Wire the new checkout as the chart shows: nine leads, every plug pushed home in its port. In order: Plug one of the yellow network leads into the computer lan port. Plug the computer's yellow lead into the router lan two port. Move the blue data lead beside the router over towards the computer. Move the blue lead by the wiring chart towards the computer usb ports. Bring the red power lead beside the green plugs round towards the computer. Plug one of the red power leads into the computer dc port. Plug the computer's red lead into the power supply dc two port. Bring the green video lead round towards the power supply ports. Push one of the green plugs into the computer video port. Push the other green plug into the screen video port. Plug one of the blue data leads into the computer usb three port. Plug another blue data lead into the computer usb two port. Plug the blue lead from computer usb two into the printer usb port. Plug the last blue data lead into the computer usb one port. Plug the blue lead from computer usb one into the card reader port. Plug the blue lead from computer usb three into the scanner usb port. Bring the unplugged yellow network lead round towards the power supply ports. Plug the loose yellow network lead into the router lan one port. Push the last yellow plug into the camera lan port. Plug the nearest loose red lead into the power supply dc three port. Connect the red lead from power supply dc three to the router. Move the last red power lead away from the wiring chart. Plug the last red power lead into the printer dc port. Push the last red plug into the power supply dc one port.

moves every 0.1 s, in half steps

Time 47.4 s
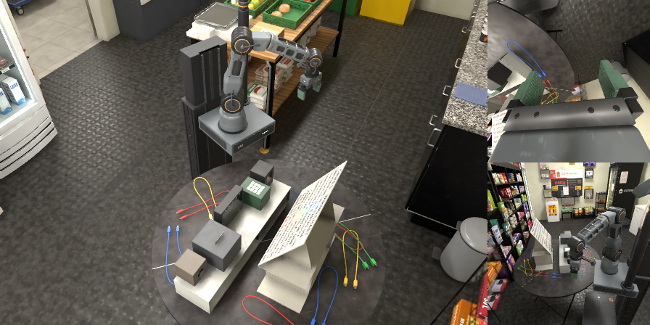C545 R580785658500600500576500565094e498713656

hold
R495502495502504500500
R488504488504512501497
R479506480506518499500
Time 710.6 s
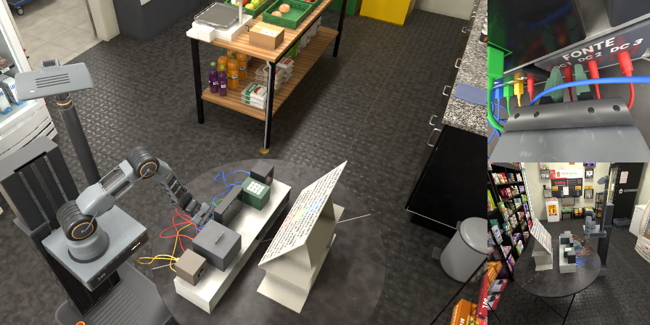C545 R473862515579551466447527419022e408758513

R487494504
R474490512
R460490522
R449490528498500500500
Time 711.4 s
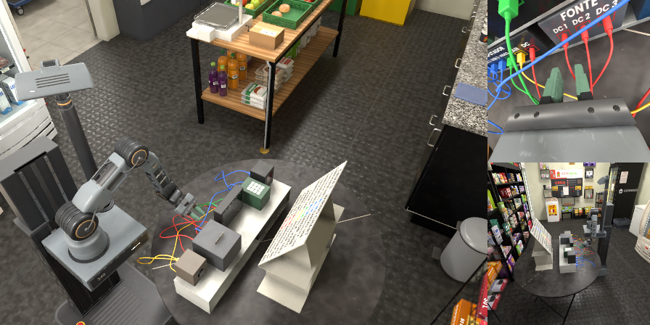C545 R453858526579550464448522417022e397753522

R449472530488500500500
R453460527486500500515
R455450525486500500500
R460444522486502500511
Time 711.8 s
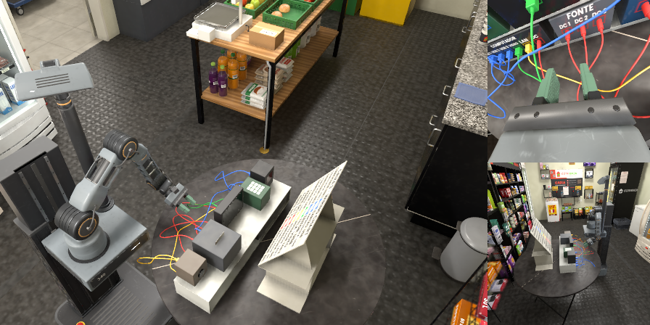C545 R443848532579546459448513416042e387748525

R465440519486502498500
R469438515486502496518
R476434512486502496500
R480432509488502496521
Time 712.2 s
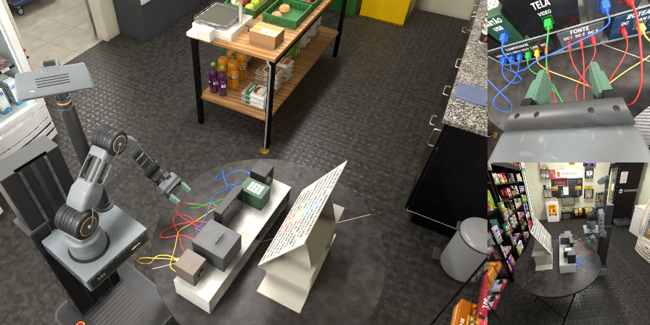C545 R436834536579540454447506415068e379741524

R485436508489500494500
R487440508489500494515
R487448506491502494500
R489456502493502495507
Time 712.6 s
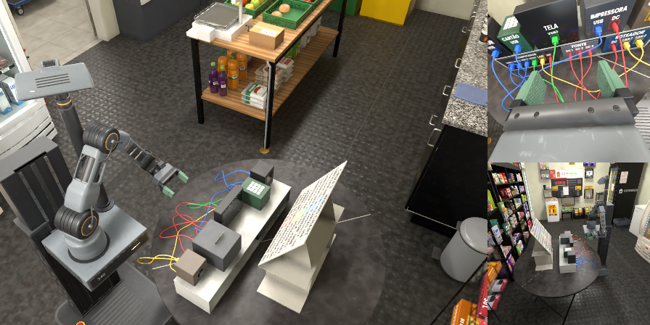C545 R433822537580533450447502415092e374735520

R491464503494500497500
R493474503496500497500
R498486502
R500496500
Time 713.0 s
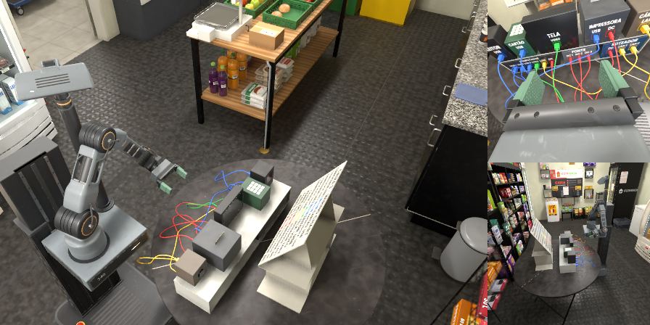C545 R432817538581531450447500415094e372732518

hold
hold
hold
hold
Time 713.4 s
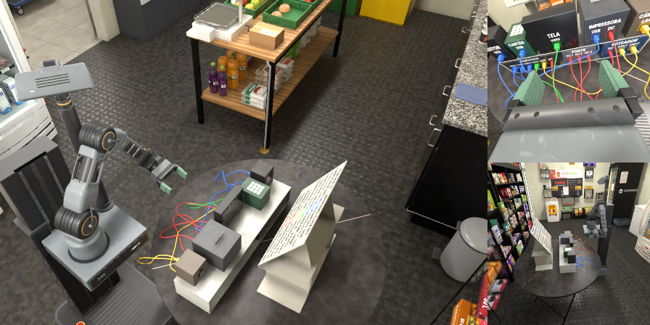C545 R432817538581531450447501415094e372732518

hold
hold
hold
hold
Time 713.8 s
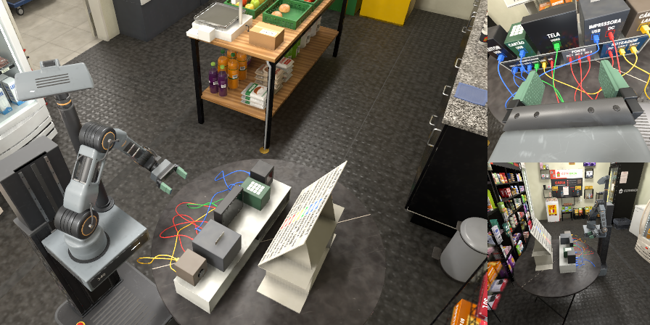C545 R432817538581531450447501415094e372732518

done
